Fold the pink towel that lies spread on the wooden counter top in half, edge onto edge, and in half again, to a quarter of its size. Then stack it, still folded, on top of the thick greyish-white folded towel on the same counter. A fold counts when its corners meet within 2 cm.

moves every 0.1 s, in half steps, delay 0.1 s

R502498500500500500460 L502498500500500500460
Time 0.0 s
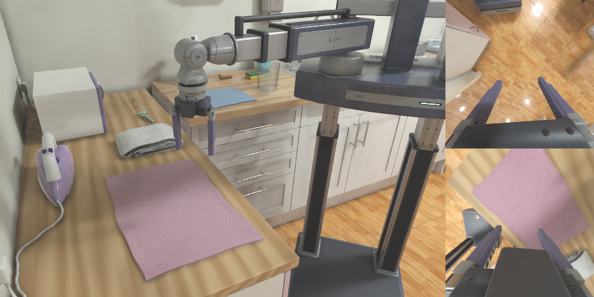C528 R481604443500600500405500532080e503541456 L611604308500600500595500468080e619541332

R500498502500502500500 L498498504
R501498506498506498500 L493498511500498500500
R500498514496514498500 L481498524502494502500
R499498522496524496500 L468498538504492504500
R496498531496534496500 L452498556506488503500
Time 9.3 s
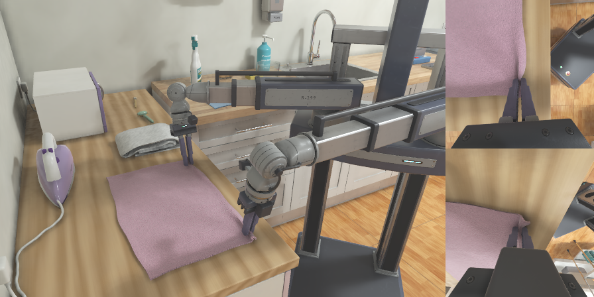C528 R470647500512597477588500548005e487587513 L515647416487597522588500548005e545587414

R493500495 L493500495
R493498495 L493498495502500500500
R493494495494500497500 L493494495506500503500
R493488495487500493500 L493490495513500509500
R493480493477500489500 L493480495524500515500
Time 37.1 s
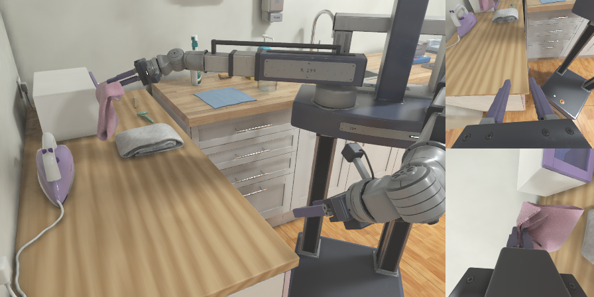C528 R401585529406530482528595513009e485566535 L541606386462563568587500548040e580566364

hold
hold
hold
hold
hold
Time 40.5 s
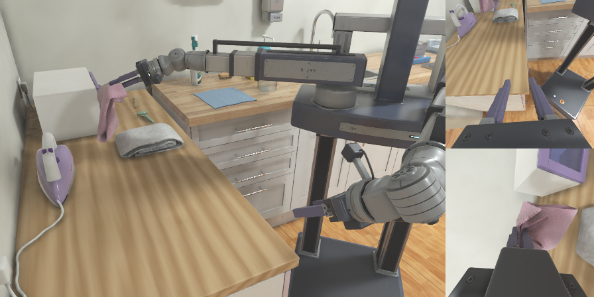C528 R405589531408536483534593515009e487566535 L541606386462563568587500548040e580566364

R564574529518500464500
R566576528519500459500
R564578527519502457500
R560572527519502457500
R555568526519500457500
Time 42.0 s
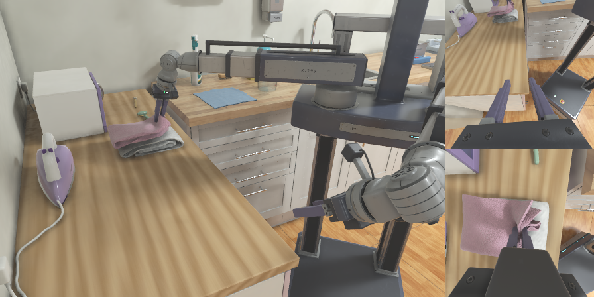C528 R439627547477596516590515542008e478566532 L541606386462563568587500548040e580566364

R523502509509500475500
R517500506506500483500
R513498505505500489540
R510496503503500494540
R511496505502500498540
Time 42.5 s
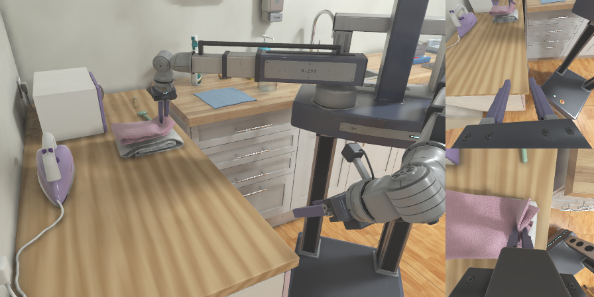C528 R442627548489597522591501542008e474566531 L541606386462563568587500548040e580566364

R515496506502500500540
R519494508504500502538
R519494508506500501500
R519494508506500501500
hold
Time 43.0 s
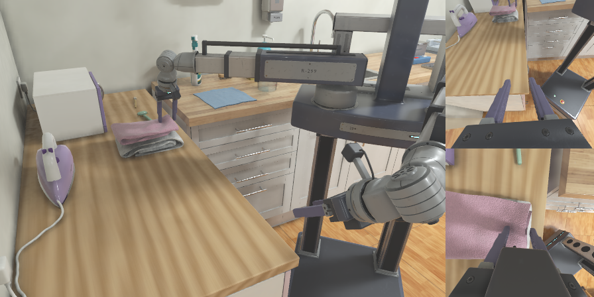C528 R446627550489596525591500542053e478566530 L541606386462563568587500548040e580566364

R506496501
R502496500500500502500
hold
hold
hold
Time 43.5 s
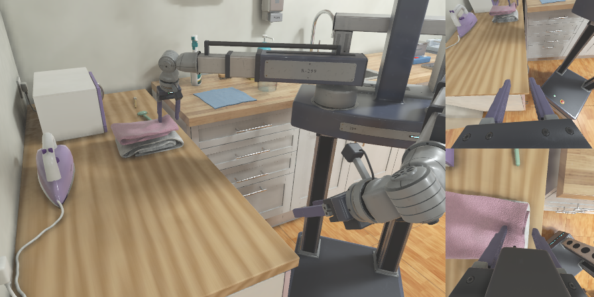C528 R446627550488596525591500542055e479566530 L541606386462563568587500548040e580566364

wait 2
L502498500
R502488500e500492500 L502490500e500492500
R502474500e500478500 L502476500e500478500
R502456500e500462498 L502458500e500462498
R504442500e502452496 L502444500e502452496
R504434500e503448494 L502436500e501448494
R502432498e503450494 L504434498e501450494
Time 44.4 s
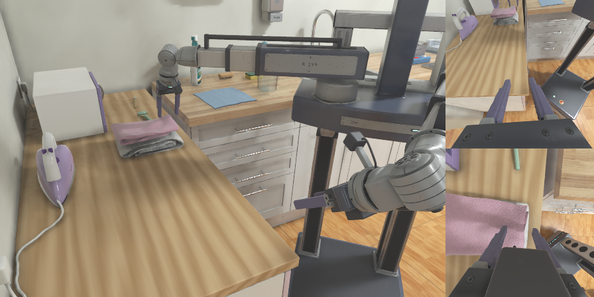C528 R447618550488596526591500542055e479558530 L541596386462562569587500548040e580558364

R502434498e500450496 L502438498e502450496
R502436500e500450498 L502442500e500450498
R502438500e498450500 L502444500e498450500
R502442500e498450502 L502448500e498450502
R502452500e496452504 L502458500e496452504
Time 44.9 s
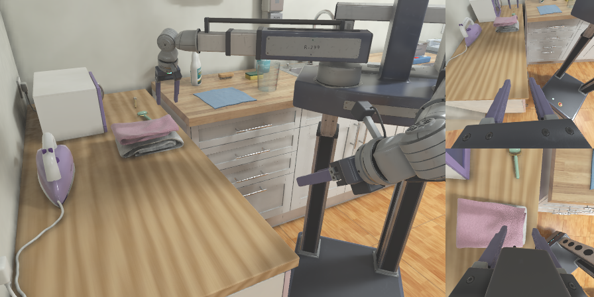C528 R446606550487596526591500542055e479545530 L541585386462561569587500548040e580545363

R502470500e496472504 L502474500e498472504
hold
hold
R502496502502502504495
R504490504507502509500
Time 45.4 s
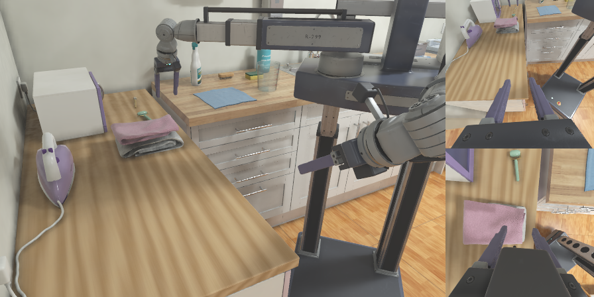C528 R446602550488596525591500542055e479541530 L541581386462563568587500548040e580541364

R507482507512504517500
R507474511515506526500
R508466517516508536500
R511456521515506545500
R511452521510504549500
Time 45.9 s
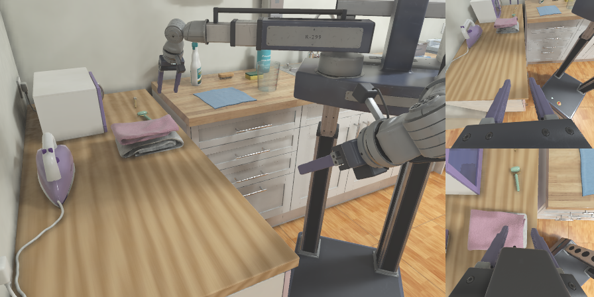C528 R447597553471589536591514539050e493541526 L541581386462563568587500548040e580541364

R510450517504504548500
R508454515499502542500
R505460511498500534500
R505470507497498525500
R502480504498500516500
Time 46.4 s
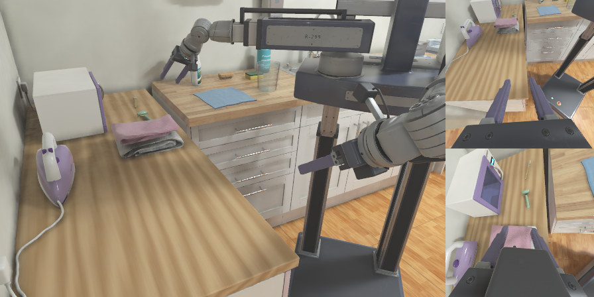C528 R449587557444573538582543537050e510541528 L541581386462563568587500548040e580541364

R502488502
hold
hold
hold
R502500500 L502502500
R502510498e500512500 L502512500e500512500
